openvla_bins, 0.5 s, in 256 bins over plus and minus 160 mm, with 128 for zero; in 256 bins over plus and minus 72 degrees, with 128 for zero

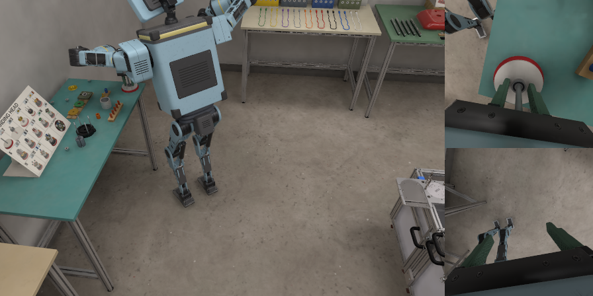R -122 -691 2322, 1 73 69, 84 -38 39, 110. L -612 -422 2256, 1 72 69, -100 0 2, 38. Base. Camera 2107, -2 -72 -70

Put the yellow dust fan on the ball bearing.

128 128 128 128 128 128 255 127 90 91 128 128 128 87 128 128 128
